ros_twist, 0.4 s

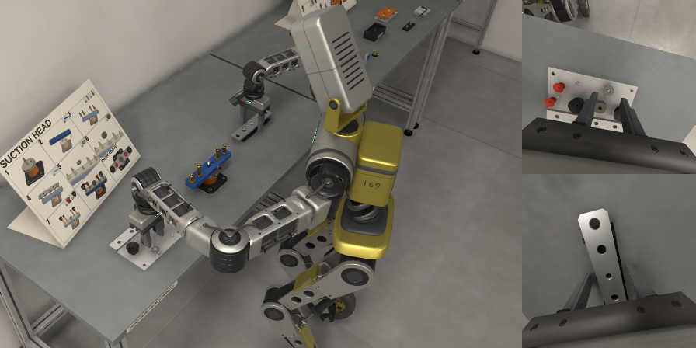R 365 -291 874, 0 0 -100, 93 -36 0, 61. L 476 325 920, 0 0 -100, 36 93 0, 39. Base. Camera 3 1228 2118, 15 -71 -69, -97 -25 5

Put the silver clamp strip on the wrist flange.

right_twist: {linear: {x: -0.001, y: 0.000, z: -0.001}, angular: {x: -0.01, y: 0.01, z: 0.00}}
right_gripper: {position: 0.030}
left_twist: {linear: {x: 0.000, y: 0.000, z: 0.000}, angular: {x: 0.00, y: 0.00, z: 0.00}}
left_gripper: {position: 0.038}
cmd_vel: {linear: {x: 0.000, y: 0.000}, angular: {z: 0.000}}
